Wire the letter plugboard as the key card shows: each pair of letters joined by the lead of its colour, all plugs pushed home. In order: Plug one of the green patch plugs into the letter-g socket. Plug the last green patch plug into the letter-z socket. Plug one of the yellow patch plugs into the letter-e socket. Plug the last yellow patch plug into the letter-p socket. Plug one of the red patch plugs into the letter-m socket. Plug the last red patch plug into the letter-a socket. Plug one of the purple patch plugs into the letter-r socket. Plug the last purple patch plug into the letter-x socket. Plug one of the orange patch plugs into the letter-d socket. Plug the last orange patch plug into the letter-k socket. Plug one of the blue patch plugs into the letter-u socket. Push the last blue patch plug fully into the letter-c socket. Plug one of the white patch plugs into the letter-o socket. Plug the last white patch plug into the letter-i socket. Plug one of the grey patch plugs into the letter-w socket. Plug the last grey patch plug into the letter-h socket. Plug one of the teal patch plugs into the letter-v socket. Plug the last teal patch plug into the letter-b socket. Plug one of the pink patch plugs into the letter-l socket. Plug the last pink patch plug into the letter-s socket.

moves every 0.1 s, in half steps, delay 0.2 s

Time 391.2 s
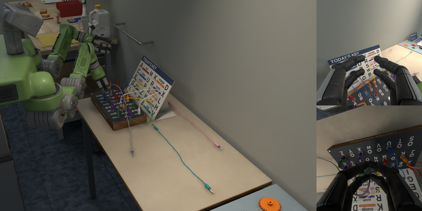C529 R432719691535593510471501596000t518494646i518504646m482509647r482493646e405678609 L435669726594531485484500401021t518518647i518482647m482481646r482519647e364675663

hold
hold
hold
hold
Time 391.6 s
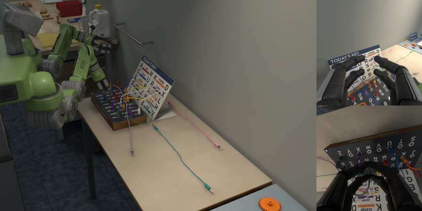C529 R432720691536593511471500596000t518494646i518504646m482509647r482492646e405679609 L435669726594531485484500401021t518518647i518482647m482481646r482519647e364675663

Rt500496499i500499498
Rt500492501i500504500m500486494r500514494
hold
Ri500504500
